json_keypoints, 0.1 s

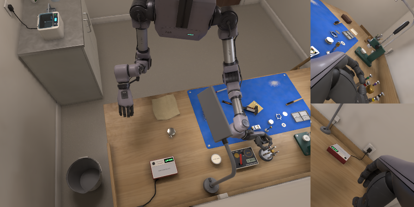R 484 -225 171, 26 0 -97, 91 34 24, 30, tips 15 24 124, 22 69 125, 5 69 125, -13 70 122, -33 71 109. L 555 575 73, 70 69 -20, 72 -67 19, 0, tips 15 -37 108, 21 -53 109, 5 -45 63, -12 -43 55, -28 -40 51. Base. Camera 965 -44 1178, -48 -4 -88, -13 99 2
{"right": {"points": [453.4, -225.1, 287.3, 461.6, -233.6, 165.3, 507.0, -216.3, 177.4], "thumb": [15.2, 24.1, 124.4], "index": [22.5, 69.3, 125.4], "middle": [5.0, 69.2, 125.3], "ring": [-12.8, 69.8, 121.8], "little": [-33.0, 70.5, 109.3]}, "left": {"points": [470.8, 493.1, 96.8, 561.8, 568.7, 74.5, 547.5, 582.2, 70.7], "thumb": [15.3, -37.0, 108.4], "index": [21.4, -52.7, 109.3], "middle": [5.0, -44.5, 62.9], "ring": [-11.8, -43.3, 55.3], "little": [-27.7, -40.2, 50.8]}, "base": [0.0, 0.0, 0.000]}

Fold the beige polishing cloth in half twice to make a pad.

{"right": {"points": [453.3, -225.1, 287.3, 461.5, -233.6, 165.3, 507.1, -216.3, 177.5], "thumb": [15.3, 23.6, 124.4], "index": [22.5, 68.7, 125.7], "middle": [5.0, 69.1, 125.3], "ring": [-13.3, 70.0, 121.8], "little": [-33.1, 70.8, 109.3]}, "left": {"points": [470.7, 493.2, 96.8, 563.1, 567.5, 74.8, 546.1, 583.5, 70.3], "thumb": [15.3, -32.0, 108.4], "index": [22.4, -59.7, 109.3], "middle": [5.0, -44.5, 68.9], "ring": [-11.8, -42.3, 60.3], "little": [-26.8, -38.2, 55.8]}, "base": [0.1, -0.2, 0.000]}
